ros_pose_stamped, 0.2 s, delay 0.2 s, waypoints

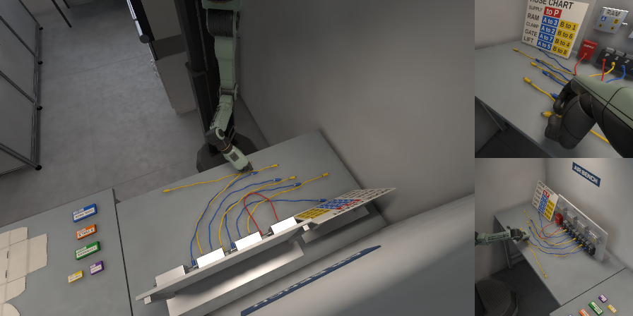R 428 -89 887, -6 40 -91, 100 3 -5, 5, tips 22 39 129, 24 74 131, 8 52 90, -13 49 80. Base. Camera 897 -413 1968, -42 24 -87, 51 86 -1
pose: {position: {x: 0.4276, y: -0.0892, z: 0.8874}, orientation: {x: -0.684, y: -0.699, z: -0.124, w: 0.167}}
gripper: {position: 0.0048}
thumb: {thumb_x: 0.0222, thumb_y: 0.0391, thumb_z: 0.1285}
index: {index_x: 0.0237, index_y: 0.0739, index_z: 0.1307}
middle: {middle_x: 0.0077, middle_y: 0.0521, middle_z: 0.0897}
ring: {ring_x: -0.0134, ring_y: 0.0486, ring_z: 0.0795}
base: {forward: 0.0000, left: 0.0000, turn_left: 0.000}

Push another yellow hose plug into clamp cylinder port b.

pose: {position: {x: 0.4286, y: -0.0875, z: 0.8854}, orientation: {x: -0.684, y: -0.699, z: -0.124, w: 0.167}}
gripper: {position: 0.0053}
thumb: {thumb_x: 0.0216, thumb_y: 0.0387, thumb_z: 0.1286}
index: {index_x: 0.0235, index_y: 0.0742, index_z: 0.1304}
middle: {middle_x: 0.0076, middle_y: 0.0521, middle_z: 0.0899}
ring: {ring_x: -0.0134, ring_y: 0.0484, ring_z: 0.0793}
